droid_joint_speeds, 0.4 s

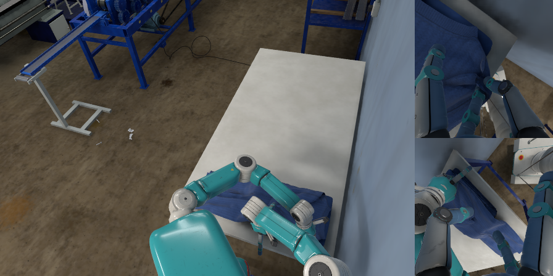R joints 128 21 -82 105 -73 75 158, 298 77 317, 28 4 -96, -64 75 -16, 45, tips 0 -29 123, 93 0 111, 0 29 123, -96 0 109. L joints 76 32 -73 93 -105 76 15, 480 45 113, 14 -16 -98, 48 -85 21, 0, tips 0 9 126, 76 0 122, 0 -5 127, -85 0 117. Torso joints 463. Base. Camera -13 -364 1425, 20 65 -74, 91 -40 -11

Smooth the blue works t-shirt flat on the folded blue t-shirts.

[0.00, 0.00, 0.00, 0.00, 0.00, 0.00, 0.00, 0.64, 0.000, 0.000, 0.000, 0.000, 0.000, 0.000, 0.000, 0.000, 0.000, 0.000, 0.000, 0.000, -0.04, -0.06, -0.04, 0.08, -0.10, 0.00, 0.26, 1.00, 0.000, 0.000, 0.000, 0.000, 0.000, 0.000, 0.000, 0.000, 0.000, 0.000, 0.000, 0.000, 0.000, 0.000, 0.000, 0.000]
